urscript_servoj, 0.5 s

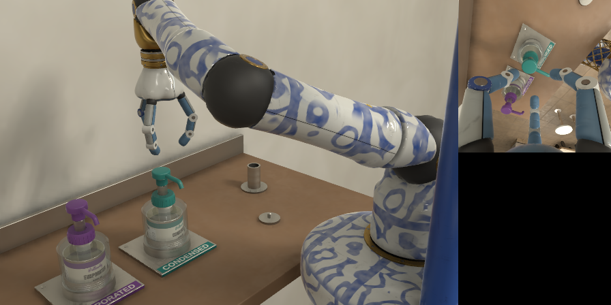R joints -72 68 -102 90 68 102 159, 490 193 251, 0 1 -100, -100 3 0, 59, tips 0 -37 147, 32 18 146, -32 19 147. Torso joints 579. Base. Camera -289 762 615, 67 -64 -38, -70 -72 -3
servoj([-1.2588, 1.1820, -1.7889, 1.5759, 1.1796, 1.7759, 2.7689])
rq_move(150)
set_thumb([0.000, -0.037, 0.147])
set_index([0.032, 0.018, 0.146])
set_middle([-0.032, 0.019, 0.147])
set_torso([0.579])
set_base([0.000, 0.000, 0.0000])

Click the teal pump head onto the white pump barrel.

halt
